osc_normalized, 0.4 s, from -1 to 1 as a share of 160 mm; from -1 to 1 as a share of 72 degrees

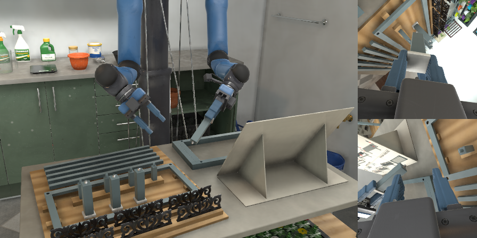R 497 -330 1060, 55 49 -67, -24 -68 -69, 48. L 528 -136 1055, 25 -79 -56, 59 -33 74, 33. Base. Camera 1412 -826 1492, -78 50 -37, 53 85 2

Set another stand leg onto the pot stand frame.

[0.255, -0.490, -0.273, -0.378, -0.036, 0.025, -0.02, -0.038, 0.003, -0.125, 0.276, 0.175, 0.143, 1.00, 0.000, 0.000, 0.000]
